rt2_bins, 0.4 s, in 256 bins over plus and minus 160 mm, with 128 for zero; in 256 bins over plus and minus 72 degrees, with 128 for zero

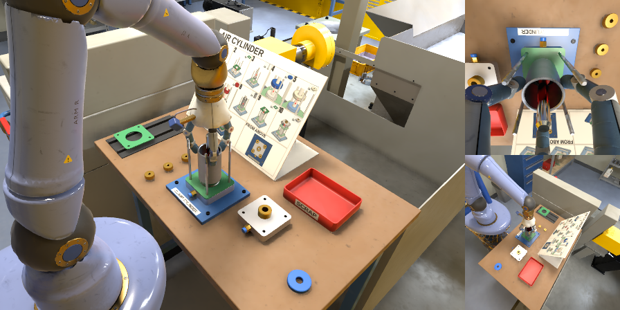R 436 59 133, 0 0 -100, 58 81 0, 53, tips 0 -35 147, 32 18 148, -28 16 148. Base. Camera 1 -407 646, 57 52 -64, 69 -72 3

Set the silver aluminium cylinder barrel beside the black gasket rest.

0 128 128 133 128 128 128 187 128 128 128 128 128 128 128 128 128 128 128 128
